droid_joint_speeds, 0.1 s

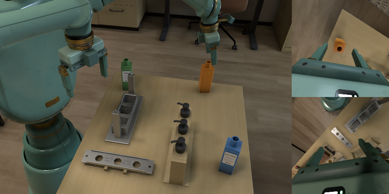R joints 126 12 -96 94 -96 108 -134, 412 4 307, 0 0 -100, 0 100 0, 110. L joints -44 113 41 83 121 -86 -100, 504 540 180, 15 15 -98, 71 -71 0, 78. Torso joints 330. Base. Camera 939 -333 776, -51 56 -66, 74 67 0

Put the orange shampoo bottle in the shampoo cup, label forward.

[0.00, 0.00, 0.00, 0.01, 0.00, 0.00, 0.01, 0.00, -0.22, 0.01, -0.04, 0.05, -0.19, 0.31, -0.08, 0.29, 0.000, 0.000, 0.000, 0.00]
